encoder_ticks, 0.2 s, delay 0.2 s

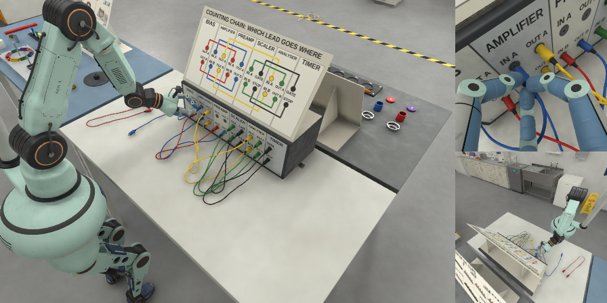R joints -3 23 134 -142 45 -56, 518 -82 124, 75 -40 -53, -66 -44 -61, 7, tips 0 -20 147, 7 -2 141, -7 -2 141. Torso joints 280. Base. Camera -142 -852 925, 52 46 -72, 66 -75 0
2015,2310,3568,434,2564,1407,7,0,-20,147,7,-2,141,-7,-2,141,280,0,0,2048

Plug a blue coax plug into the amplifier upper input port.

2014,2320,3538,447,2549,1389,9,0,-19,147,-8,-3,132,8,-3,131,280,0,0,2048
